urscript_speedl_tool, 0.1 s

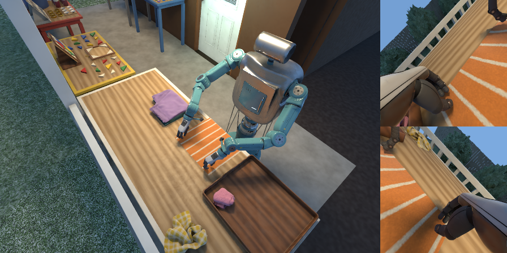R -6 1139 851, -1 100 -2, -66 -2 -75, 14, tips 15 33 124, 21 61 125, 4 62 125. L 167 1141 619, -3 100 -1, 90 3 43, 18, tips 15 -31 124, 21 -63 126, 4 -63 125. Base. Camera 1970, 3 77 64, 100 -4 0

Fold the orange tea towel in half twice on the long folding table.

speedl(in_tool([0.001, 0.009, 0.005, 0.00, 0.00, 0.00]), a=5) # right
rq_move(207) # right
set_thumb([0.000, 0.000, 0.000]) # right
set_index([0.000, 0.000, 0.000]) # right
set_middle([0.000, 0.000, 0.000]) # right
speedl(in_tool([-0.003, -0.004, 0.007, 0.00, 0.00, 0.00]), a=5) # left
rq_move(209) # left
set_thumb([0.000, 0.000, 0.000]) # left
set_index([0.000, 0.000, 0.000]) # left
set_middle([0.000, 0.000, 0.000]) # left
set_base([0.000, 0.000, 0.00])
